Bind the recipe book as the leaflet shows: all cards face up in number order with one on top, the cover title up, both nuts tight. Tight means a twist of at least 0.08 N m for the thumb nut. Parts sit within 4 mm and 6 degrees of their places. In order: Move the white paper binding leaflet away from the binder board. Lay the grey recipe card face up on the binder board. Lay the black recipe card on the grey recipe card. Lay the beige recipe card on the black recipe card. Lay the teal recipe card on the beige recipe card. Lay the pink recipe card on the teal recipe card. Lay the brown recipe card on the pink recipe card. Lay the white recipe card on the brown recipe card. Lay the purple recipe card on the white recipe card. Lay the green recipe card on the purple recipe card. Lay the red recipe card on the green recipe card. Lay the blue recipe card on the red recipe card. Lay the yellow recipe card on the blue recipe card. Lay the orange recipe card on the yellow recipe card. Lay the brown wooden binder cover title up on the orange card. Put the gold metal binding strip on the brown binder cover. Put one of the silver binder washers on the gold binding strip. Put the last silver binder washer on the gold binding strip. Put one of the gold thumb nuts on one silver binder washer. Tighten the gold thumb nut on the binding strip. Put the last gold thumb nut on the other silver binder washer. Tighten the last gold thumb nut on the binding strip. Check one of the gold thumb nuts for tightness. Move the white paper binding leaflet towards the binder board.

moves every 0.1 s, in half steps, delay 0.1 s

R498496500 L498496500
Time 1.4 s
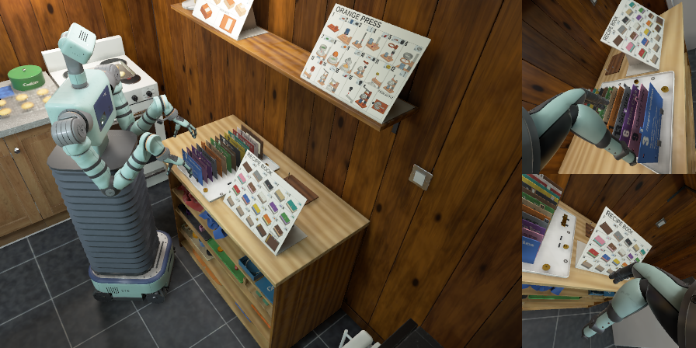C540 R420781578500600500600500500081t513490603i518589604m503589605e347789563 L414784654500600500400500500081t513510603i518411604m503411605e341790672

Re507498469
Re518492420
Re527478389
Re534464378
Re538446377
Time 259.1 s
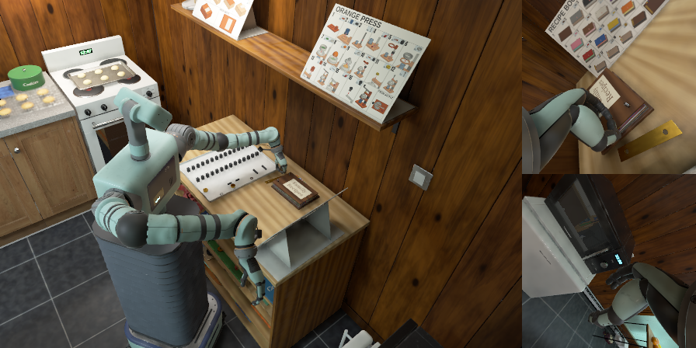C540 R504745409477595482560499420055t513506605i518573605m504574606e430683412 L537827639500600500436500577000t515468589i516457589m505462553e459773629

Lt499498502
Lt500495501i500502500
Lt500495500
Lt500500499
Lt502498500i499497503m500500502
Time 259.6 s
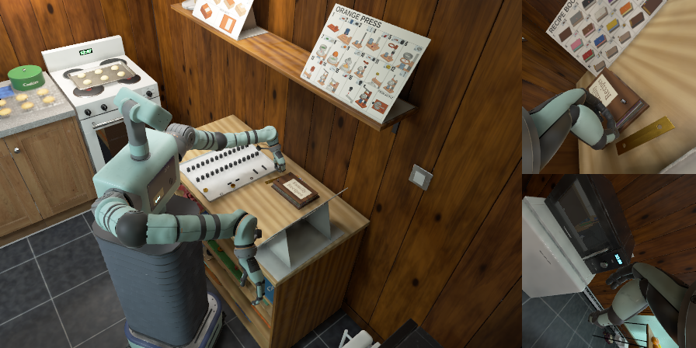C540 R503745409477595482560499420055t513506605i518573605m504574606e430683412 L535827641500600500436500576000t514466591i516456592m505463562e458773630

Lt522490500i497474509m499499516
Lt535476494i498447505m497470540
Lt536465483i505434491m496425534
Lt520459474i507451485m497411507
Lt499463473i507472483m501432485
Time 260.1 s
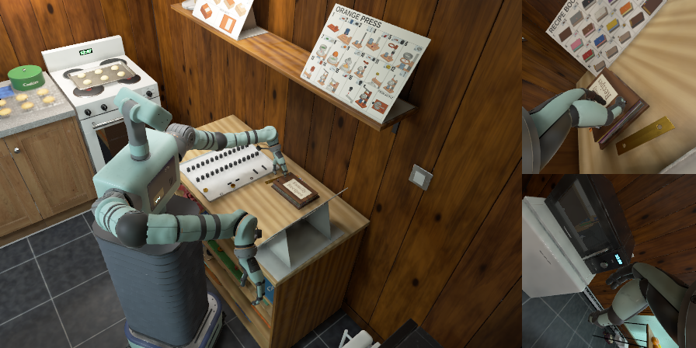C540 R503745409477595481560499420055t513506605i518573605m504574606e430683412 L535827641500600500436500576011t547449588i514410600m503440602e458773630

Lt498479482i505489491
Lt495491491i501500501m502495496
Lt498507505i495523517m500521513
Lt492520512i492552524m500566513
Lt483532511i494568517m501585482
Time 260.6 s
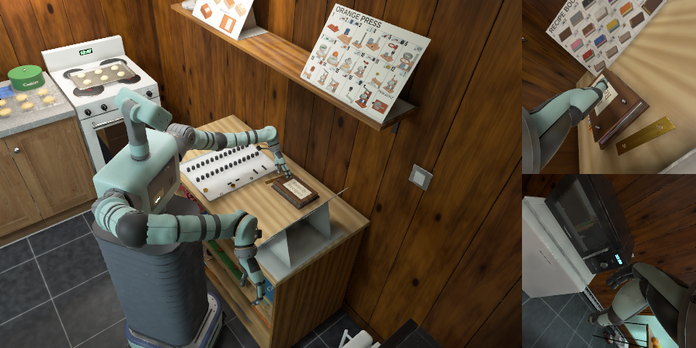C540 R504745409477595482560499420055t513506605i518573605m504574606e430683412 L535827641500600500436500576016t550418565i518393594m503384596e458773630

Lt472539501i498556505m502567465
Lt476531496i501531498m502530464
Lt485519495i501510498
Lt492509498m500502494
Lt497504498i500504499m500501495
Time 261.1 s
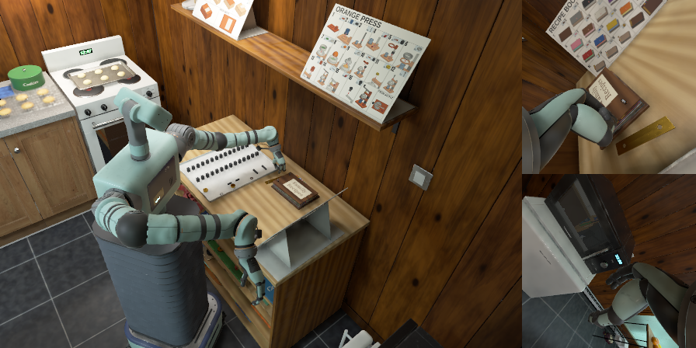C540 R504745409477595482560499420055t513506605i518573605m504574606e430683412 L535827641500600500436500576000t521460569i514456606m505463567e458773630

L490498497t497502498
L480504497
L466510495
L451518495
L448524494
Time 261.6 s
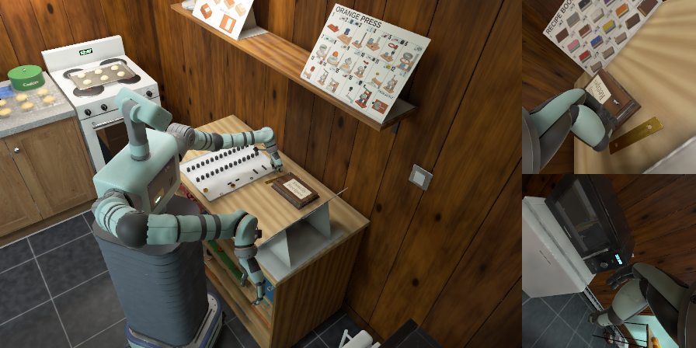C540 R504745409477595482560499420055t513506605i518573605m504574606e430683412 L530829640500600500436500576000t517462567i514459605m505464562e453775631

L455526494
L468530494
L483532498
L493526498
L497516500
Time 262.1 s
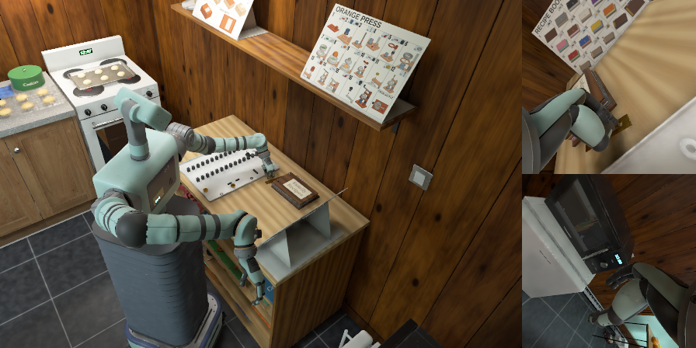C540 R503745409477595482560499420055t513506605i518573605m504574606e430683412 L522838639500600499436501576000t517463567i514459605m505464562e444780630

L497508500
hold
hold
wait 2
L499498498
L502502496
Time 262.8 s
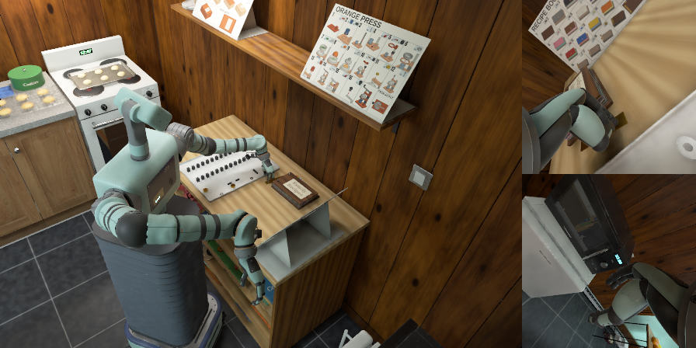C540 R503745409477595482560499420055t513506605i518573605m504574606e430683412 L522840639500600500436500576000t517463567i514459605m505464562e445781629

L504504495
L500504497
L499502498
hold
L497500500
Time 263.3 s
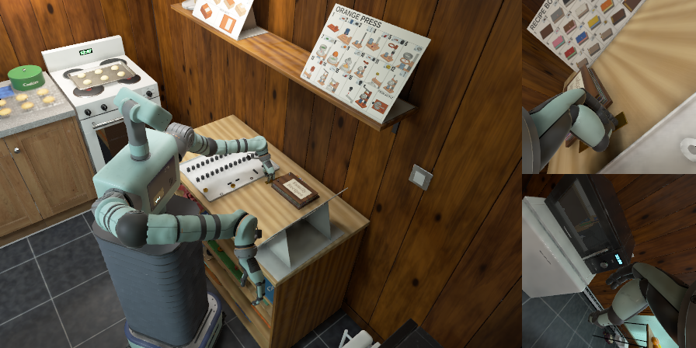C540 R504745409477595482560499420055t513506605i518573605m504574606e430683412 L522841639500600500436501576000t517463567i514460604m505464562e446781628

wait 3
L496502498
L494502495i500498501
L490500493
L484500489
L479502483
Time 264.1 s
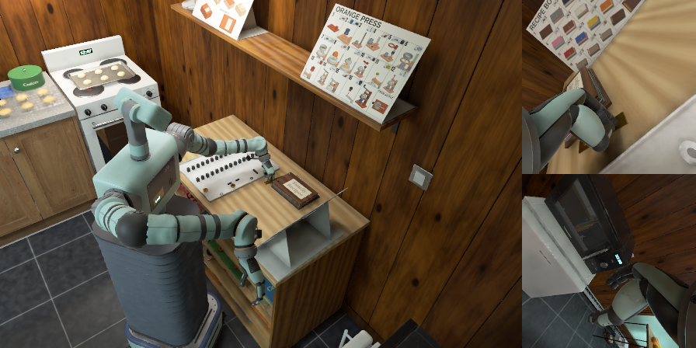C540 R504745409477595482560499420055t513506605i518573605m504574606e431683412 L522842638500600500435500576000t517463567i515461604m505464562e445781628

L473500478i499497501
L471500475
L471502472
L470502470
L470502467i499497501
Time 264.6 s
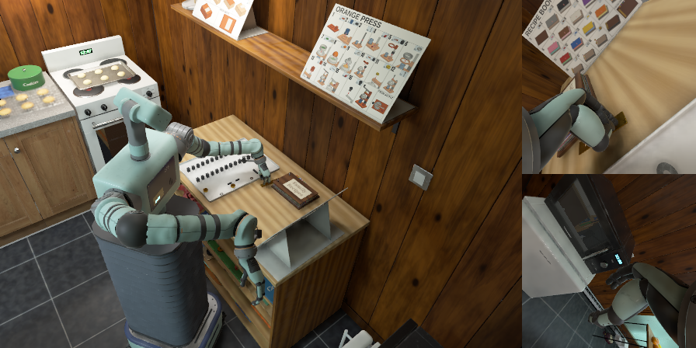C540 R503745409477595482560499420055t513506605i518573605m504574606e431683412 L516841632501600500435500576000t517463567i515460604m505464562e436784629

L472502466
L473502465
L475502464
L472502463
L473502465i499496501
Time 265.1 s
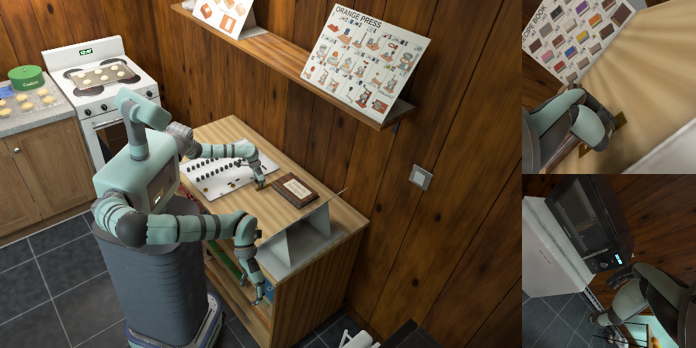C540 R503745409477595482560499420055t513506605i518573605m504574606e431683412 L509841623500600500435500576000t517463567i515460604m505464562e427786628

L477502470
L481500475
L485500481i499496501
L490500487
L494494492i499495501
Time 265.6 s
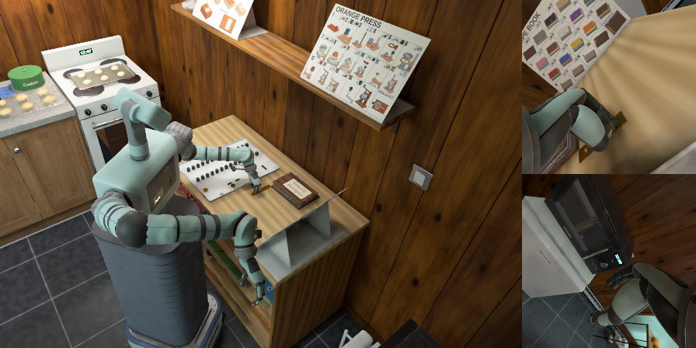C540 R503745409477595482560499420055t513506605i518573605m504574606e431683412 L504842616500600500435500576000t517463567i515460604m505464562e420787626

L496488498
L503480508i499495501e505496504
L511474514i500499500
L520474523i500501500
L523480530
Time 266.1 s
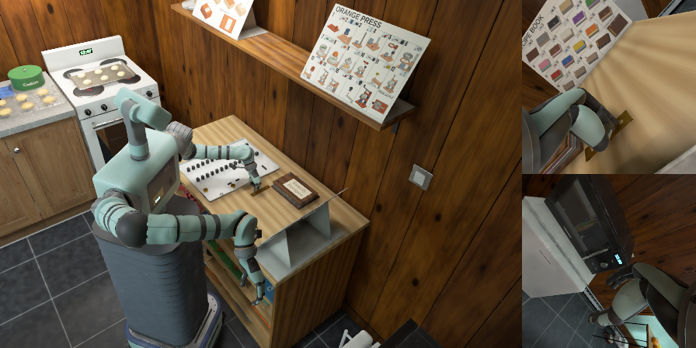C540 R503745409477596482560499420055t513506605i518573605m504574606e431683412 L505838617500600500436500577000t517463567i514459605m505464562e421786627

L519484525i500499500
L513490518
L506492508
L501494502i500501500
Li500502500
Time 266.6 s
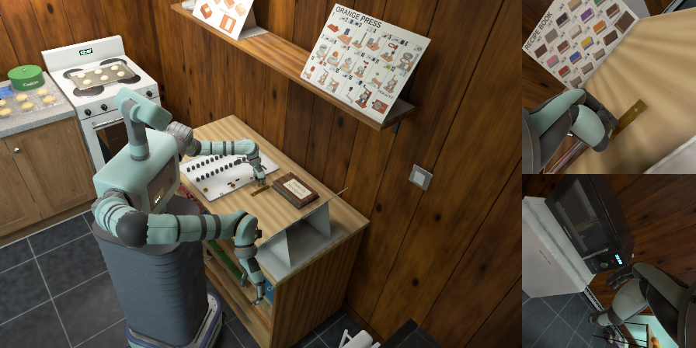C540 R504745409477595481560499420055t513506605i518573605m504574606e431683412 L510835623500600499436500577000t517463567i515460604m505464562e426783630

Li500501500
Li500499500
Lt500500506i499492502
Lt499507524i498480504
Lt495526536i497462502
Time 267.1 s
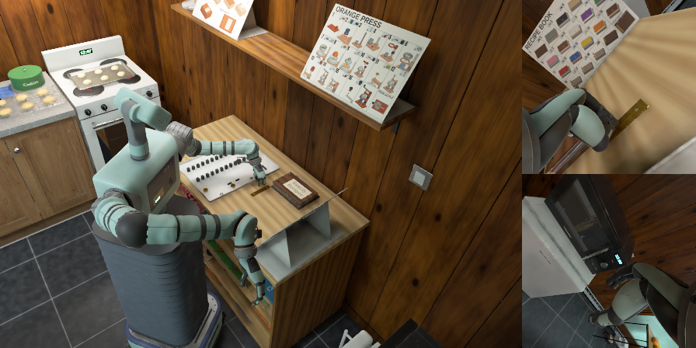C540 R504745409477595482560499420055t513506605i518573605m504574606e431683412 L510835623500600500436500576000t517463570i514459605m505464562e426783630

Lt496542531i499460500
Lt497542516i500467496
Lt500525503
Lt500512498
Lt500505499
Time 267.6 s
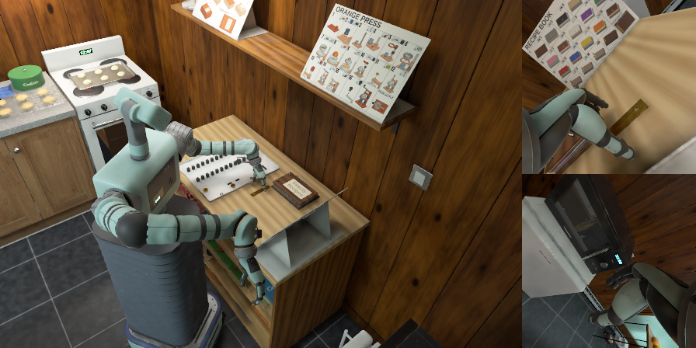C540 R504745409477595482560499420055t513506605i518573605m504574606e431683412 L510835623500600500436500576055t513506605i513414605m505464562e426783630

hold
hold
L502504496t500497501i500503501
L504512492500502500500t500493501i500508499
L506516491t500489497i500512493
L507514492t500487491i500512489
